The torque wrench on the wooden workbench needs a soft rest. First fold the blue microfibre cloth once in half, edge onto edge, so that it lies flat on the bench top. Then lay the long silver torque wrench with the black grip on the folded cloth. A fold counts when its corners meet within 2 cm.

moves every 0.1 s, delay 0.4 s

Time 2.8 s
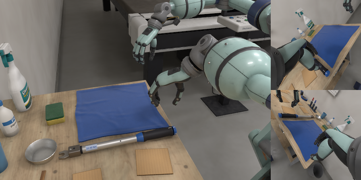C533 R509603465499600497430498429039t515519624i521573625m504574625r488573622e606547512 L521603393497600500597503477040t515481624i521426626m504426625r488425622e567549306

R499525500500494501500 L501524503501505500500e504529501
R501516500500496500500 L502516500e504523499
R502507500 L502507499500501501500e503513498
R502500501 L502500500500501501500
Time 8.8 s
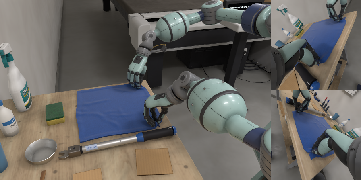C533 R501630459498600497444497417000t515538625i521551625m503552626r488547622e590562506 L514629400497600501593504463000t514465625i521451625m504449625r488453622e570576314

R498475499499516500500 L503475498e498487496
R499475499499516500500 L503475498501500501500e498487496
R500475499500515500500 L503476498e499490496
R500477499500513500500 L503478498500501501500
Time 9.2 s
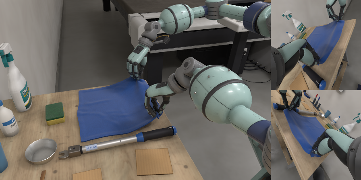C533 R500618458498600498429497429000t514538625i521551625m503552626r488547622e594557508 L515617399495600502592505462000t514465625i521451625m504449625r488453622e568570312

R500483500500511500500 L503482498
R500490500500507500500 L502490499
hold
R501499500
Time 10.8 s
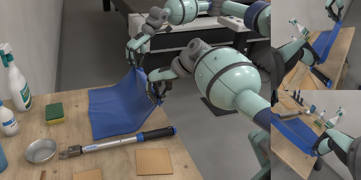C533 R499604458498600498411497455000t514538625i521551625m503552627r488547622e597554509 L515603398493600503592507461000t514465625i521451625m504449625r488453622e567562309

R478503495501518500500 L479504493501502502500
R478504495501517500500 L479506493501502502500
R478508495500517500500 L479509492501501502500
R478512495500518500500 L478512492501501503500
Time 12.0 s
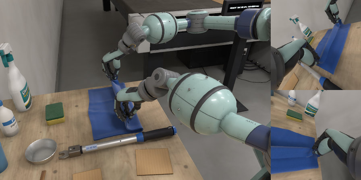C533 R471617451500600499402500521000t513539625i521550625m503553627r488547622e571568493 L488616390486599508589516456000t514464625i521451625m504449625r488453622e568568310

R479511495501511500500 L482510492501501502500
R486507497501508501500 L489506493
R494502499
R500499500500501501500 L504498499
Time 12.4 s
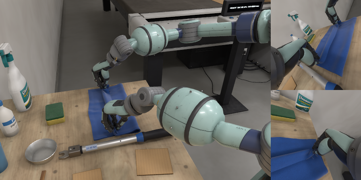C533 R460626448501600499410501544000t513539625i521549625m503553627r488547622e560574480 L477625386483598509587519454000t514464625i521451625m504449625r488453622e569573315

hold
hold
R503499503 L507498501
R504499506 L507498504
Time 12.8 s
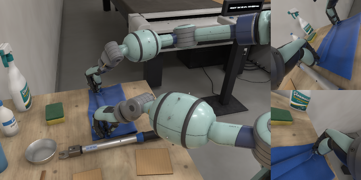C533 R454629447500600500415500552000t513539625i521549625m503552627r488547622e554576470 L470627384482598510586520454000t514464625i521451625m504449625r488453622e569574322

R504499507 L507497505
R504499507 L508497505
R504499504 L507497502
hold
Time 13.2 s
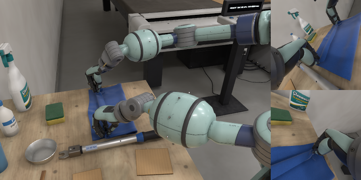C533 R454629448500600500415500552000t513539625i521549625m503552627r488547622e554576471 L470627385482598510586520454000t514464625i521451625m504449625r488453622e569574323

hold
hold
R501499502t503515495i499495498 Lt502485495i499510496
R500499502t503507497i499501500m501500498r499507501 L506497498t502492497i500502499m500497499r499493501
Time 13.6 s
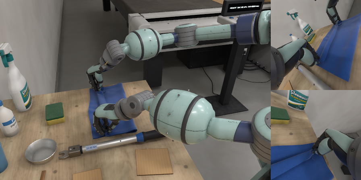C533 R455629450500600500415500552000t513539625i521549625m503552627r488547622e555576473 L471627387482598510586520454000t514464625i521451625m504449625r488453622e570574325

R500499502t502493500i500515502m500512500r499516501 L504497497500501501500t501505499i500488501m500488500r499484501
R498499503t502482500i500521501m501516500r499523500 L503497497501501502500t500515500i499481501m500484500r499477500
R495499504t501480501i500517501m500518500r500517499 L503497496502500504500t500518500i499478499m500482500r500483499
R492499505i500512499r501508499 L501496495503500506500i500485499r501492499
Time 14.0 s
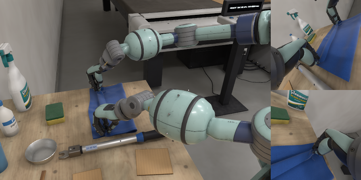C533 R455629450500600500415500552000t513539625i521550625m503552627r488547622e555576473 L470627387482598510586520454000t514464625i521450625m504449625r488453622e570574325

R489498508m500506499r501506499 L499495494504500507500t500505500i500493499m500493500r501494499
R488498510 L498494494504500507500i500499500
R487499511 L499491495503500506500r500496500
R486499511500500500500 L501486495502500505500
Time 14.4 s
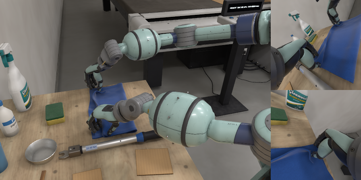C533 R452629452500600500415500552031t515523625i521569626m504570626r487569622e554576471 L468627386478597512585525454032t515477624i521430626m504431625r487431622e570575325

R490500508 L506477495501499503500
R496502505 L513470494
R501505502 L520462493e498486475
R504506501 L526458489500500500500e497480468
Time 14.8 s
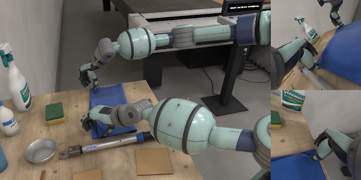C533 R445629456500600500415500552038t515520625i521573625m504573625r487574621e551575466 L464625384469594517582535455038t515480624i521427625m504427625r487426621e570576322

R505504500 L531462484499497498500e500479465
R505499500 L537471479498494494500e503482466
R505491500 L541477475498493492500
R505484500 L543480473497494492500
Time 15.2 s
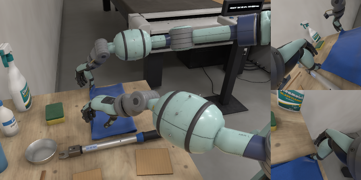C533 R441632458501600500415501552038t515520625i521573625m504573625r487574621e547574458 L469608380467593517582538457038t515480624i521427625m504427625r487426622e569570307

R506475500 L544483473497494492500
R508467497 L543483474497493493500
R512461490e495484497 L543484474497493492500
R516461482499501500500 L544483473497494492500
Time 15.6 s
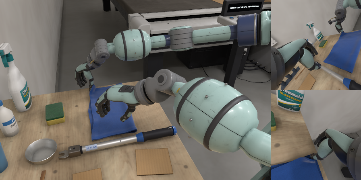C533 R441630459500600500415500552038t515520625i521573625m504573625r487574621e547573459 L486598370473596512588530464038t515480624i521427625m504426625r487426622e572563289

R520469472499507500500 L544483473497494492500e512487476
R524481462500513500500 L543484473497493492500e512485478
R526489456500515500500 L543485473498492492500e513487478
R527494454500514500500 L544487473498492493500
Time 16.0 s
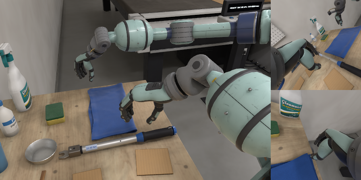C533 R444614455500600500415500553038t515520625i521573625m504573625r487574621e549568465 L504591358481598506594520472038t515480624i521427625m504426625r487426622e577558276

R528494453500513500500 L545487474498492494500
R529494453499513499500 L546488474499492495500
R529494453499513499500 L546489474499491496500
R529494452500512499500 L546490474499491496500e522487477
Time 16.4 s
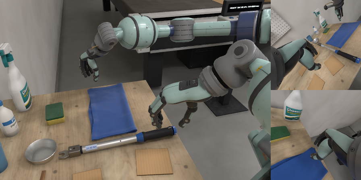C533 R453609440499600500426499567038t515520625i521573625m504573625r487574621e548567464 L520585347489599503598511482038t515480624i521427625m504426625r487426622e582553268

R529494452500512499500 L545491475499492495500e523485479
R528494453500513500500e489499456 L543491477500492495500e523489481
R527497455500514500500e489486459 L535492482500493496500e517496486
R525498458500514500500e489470461 L526493487499495497500
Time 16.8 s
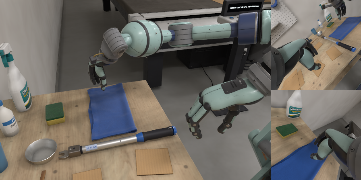C533 R465606420500600500440500580038t515520625i521573625m504573625r487574621e546569457 L540580336494600501600506494038t515480624i521427625m504426625r487426622e590549257

R524505461500512499500e492472462 L516497492499497498500
R525513461499509499500e495484462 L507498498
R524523463499507500500e497497461
R521529466499506500500e499499462 L501500501500500499500
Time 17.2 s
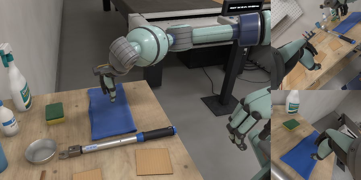C533 R476605400499600500456499590038t515520625i521573625m504573625r487574621e542568444 L556577326498600500600502505038t515480624i521427625m504426625r487426622e600543249

R518528473500505499500e500501462 L501499501
R514523480500504500500e501502468
R510513488499503500500e502502478
R505505497
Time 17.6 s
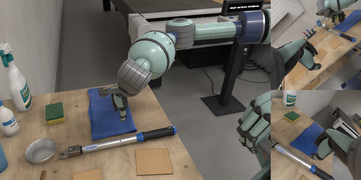C533 R486612383500600500469500595038t515520625i521573625m504573625r487574621e539560432 L559577325499600500600501507038t515480624i521427625m504426625r487426622e602542248

hold
hold
hold
hold
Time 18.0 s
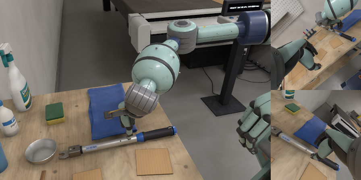C533 R491621376500600500474500597038t515520625i521573625m504573625r487574621e539559423 L558577325500600500600500507038t515480624i521427625m504426625r487426622e602542248

L502499501
L502499502
hold
hold
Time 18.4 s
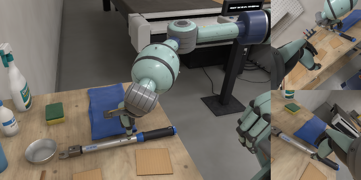C533 R490621376500600500474500597038t515520625i521573625m504573625r487574621e539559423 L558577325500600500600500507038t515480624i521427625m504426625r487426622e602542248

hold
R496499510501501502500t500499500i500501500m500502500r500502500e500497492
R488499521501502503500t500495500i500505500m500505500r500505500e500493499
R482497529500502504500t500492500i500508500m500508500r500508500e499497504
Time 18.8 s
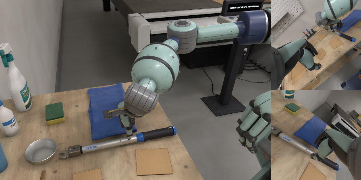C533 R490621376500600500474500597038t515520625i521573625m504573625r487574621e539559423 L558577325500600500600500507038t515480624i521427625m504426625r487426622e602542248

R479497534500503505500t500489500i500511500m500510500r500510500e500500507
R477496535501503505500t500489500i500511500m500511500r500511500
R477496536501503505500t500488500i500511500m500511500r500511500 L502498501
R478499536501503505500t500488500i500511500m500511500r500511500
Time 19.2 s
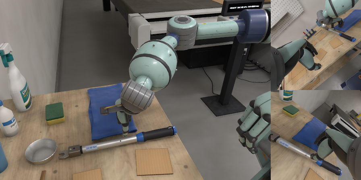C533 R486621381497600501476499597044t515518625i521576625m504577625r487577621e539556425 L559577325500600500600500507038t515480624i521427625m504426625r487426622e602542248

R478498536501503506500t500491500i500509500m500509500r500509500
R478498536501504506500
R478499536501504506500
R478502535501503505500
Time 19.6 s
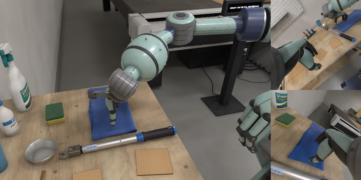C533 R475620396490599502481496598071t515504625i521590626m504590625r487591621e539555433 L559577325500600500600500507038t515480624i521427625m504426625r487426622e602542248

R479506534501502504500
R481510532500502503500
R483512530500501503500
R488511524500501502500
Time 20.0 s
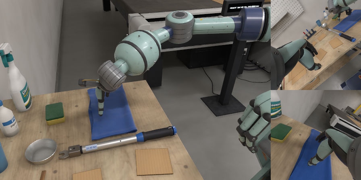C533 R462620414481598504487493599086t515497625i521598626m504597625r487598621e540556439 L559577325500600500600500507038t515480624i521427625m504426625r487426622e602542248

R493509518501501502500
R498503510
R502500504
hold
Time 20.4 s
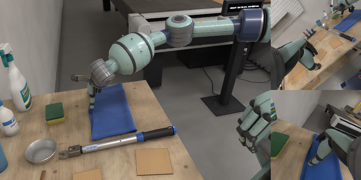C533 R454625425479598505489493599086t515497625i521598626m504597625r487598621e540559440 L559577325500600500600500507038t515480624i521427625m504426625r487426622e602542248

hold
hold
hold
R504498500
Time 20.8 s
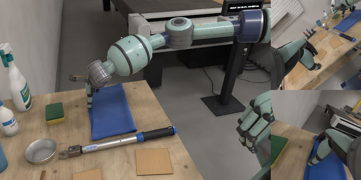C533 R451627429477597506490492599086t515497625i521598626m504597625r487598621e540562439 L559577325500600500600500507038t515480624i521427625m504426625r487426622e602542248

hold
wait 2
R504501501
R504504501
R504507500
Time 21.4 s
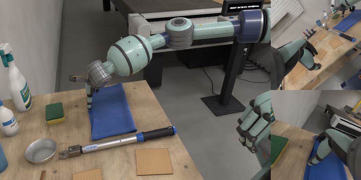C533 R451627428477597506490492599086t515497625i521598626m504597625r487598621e540562438 L559577325500600500600500507038t515480624i521427625m504426625r487426622e602542248

R504507500
R505505501
R505503501
R505502501
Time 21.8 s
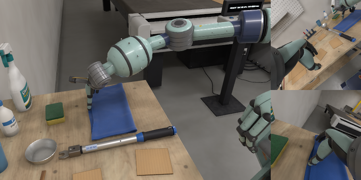C533 R451628428477597506490492599086t515497625i521598626m504597625r487598621e540562438 L559577325500600500600500507038t515480624i521427625m504426625r487426622e602542248

R505501501
R505501501
Rr500499500
R505499501t500504501i500497501m500499500r500496500
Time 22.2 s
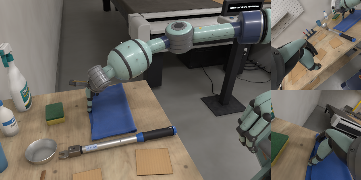C533 R451631428477597506490492599086t515497625i521598626m504597625r487598621e540564436 L559577325500600500600500507038t515480624i521427625m504426625r487426622e602542248

Rt500509501i500495501m500497500r500495500
Rt500511501i500494501m500496500
Rt500510501i500495500
Rt500505500m500498500r500498500
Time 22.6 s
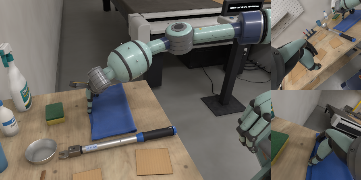C533 R451632428477597506490492599086t515497625i521598626m504597625r487597621e540565436 L559577325500600500600500507038t515480624i521427625m504426625r487426622e602542248

Rt500500499r500497500
Rt500497499i500501500
Rm500498500r500497500
R506499501t500497500m500499500r500499500
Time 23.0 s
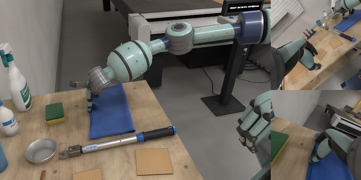C533 R451632428477597506490492599070t515507626i521591626m504594625r487593621e540565436 L559577325500600500600500507038t515480624i521427625m504426625r487426622e602542248

Rt500494500i500504500m500503500r500504500
Rt500490499i500508499m500506500r500510500
R505499501t500490499i500508499m500507500r500510500
Rt500492499
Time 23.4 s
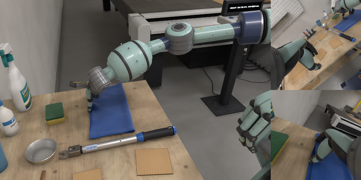C533 R451632428477597506490492599071t515505625i521591626m504593625r487590621e540565436 L559577325500600500600500507038t515480624i521427625m504426625r487426622e602542248

Rt500494499
hold
Rt500497499
hold
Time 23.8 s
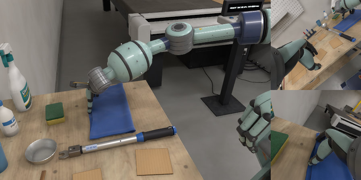C533 R451632428477597506490492599088t515496625i521599626m504599626r487599622e540565436 L559577325500600500600500507038t515480624i521427625m504426625r487426622e602542248

hold
R505499502t499497500i500502500m500502500r500502500
R505499504t499496499i500503500m500504500r500504500
R505499505
R505498504t500498499m500502500
R505498503
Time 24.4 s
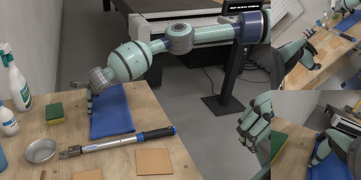C533 R451632428477597506490492599093t515492624i521600625m504600625r487600621e540565436 L559577325500600500600500507038t515480624i521427625m504426625r487426622e602542248

hold
R505495501t500501501
R505490501t500502502
R505482501
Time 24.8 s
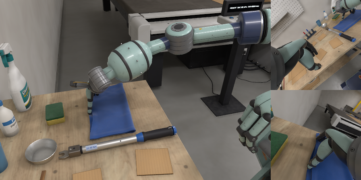C533 R451633430477597506490492599096t515488623i521603625m504603626r487604622e540565436 L559577325500600500600500507038t515480624i521427625m504426625r487426622e602542248

R505477500
R505483501
hold
hold
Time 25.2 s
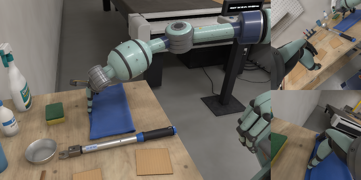C533 R451631430477597506490492599096t515488623i521602625m504603626r487604622e540564437 L559577325500600500600500507038t515480624i521427625m504426625r487426622e602542248

R504499500
R505498499t500503501m500499500r500498500
R510496492499499499500t500507501i500497500m500495500r500495500
R516493484499498498500t500510501i500493500m500492500r500491500
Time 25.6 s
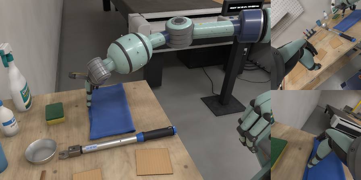C533 R451625430477597506490492599096t515490624i521602625m504603626r487604622e540561440 L559577325500600500600500507038t515480624i521427625m504426625r487426622e602542248

R520490476499498497500t500511500i500491500m500490500r500490500
R522489472500498496500t500509500m500489500r500489500
R523489470500498496500t500509499i500494499m500489500r500489500
R524489470499497496500t500509500i500492500m500489500r500489500e496497480
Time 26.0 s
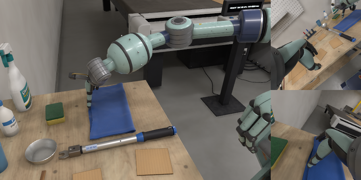C533 R452625428478597505489492599093t515493625i521601626m504602626r487602622e540561440 L558577325500600500600500507038t515480624i521427625m504426625r487426622e602542248

R524489470499497495500t500510500i500490500m500489500r500489500e497496478
R524489470499498495500t500510500i500490500m500489500r500489500e497498475
R524489469499498495500t500509500i500490500m500495500r500495500
R525493469499497495500t500502500i500496500m500495500r500496500
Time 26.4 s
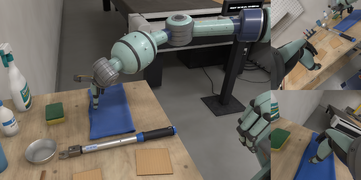C533 R460620417482598504486493599069t515506625i521591626m504588626r487588622e540559440 L559577325500600500600500507038t515480624i521427625m504426625r487426622e602542248

R525495468499497495500t500502500i500495500
R524497469499497495500t500502499
R524500469499498496500t500508499i500494499m500497499e499501471
R524504469499498497500t499500500i500499500m500500499e499496469
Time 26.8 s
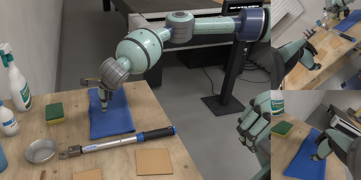C533 R470616403489599502481495598045t515518625i521579626m504576626r487576622e540555437 L559576325500600500600500507038t515480624i521427625m504426625r487426622e602542248

R523507471499498497500t500499500m500501500e500495468 Le499505501
R521510474i500501500e500500468
R517510479500499498500t500499500
R513507485500499498500
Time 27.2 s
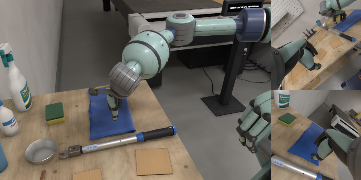C533 R480615389495600501477498597037t515521624i521573625m504573625r487574622e539555431 L559577325500600500600500507038t515480624i521427625m504426625r487426622e602542248

R509504492499499498500
hold
hold
hold
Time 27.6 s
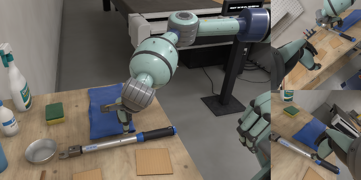C533 R488619378499600501475499597038t515520624i521573625m504573625r487574622e539553423 L559577325500600500600500507038t515480624i521427625m504426625r487426622e602542248

R502499501
hold
R502502501
R501507501
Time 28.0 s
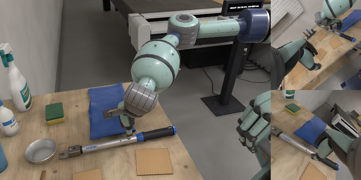C533 R490620376500600500474500597038t515520624i521573625m504574625r487574622e539554422 L559577325500600500600500507038t515480624i521427625m504426625r487426622e602542248

R501513501
R501516501
R501517501
R501515500
R502513500
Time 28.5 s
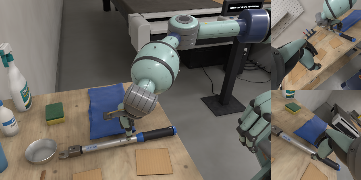C533 R490623376500600500474501597038t515520624i521573625m504574625r487574622e539555422 L559577325500600500600500507038t515480624i521427625m504426625r487426622e602542248

R503509501
R503506501
hold
hold
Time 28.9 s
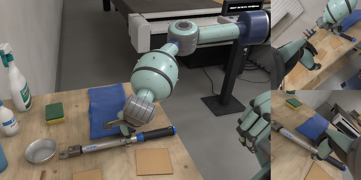C533 R489630375501600500474500597038t515520624i521573625m504574625r487574622e540559420 L559577325500600500600500507038t515480624i521427625m504426625r487426622e602542248

hold
hold
hold
R502498502
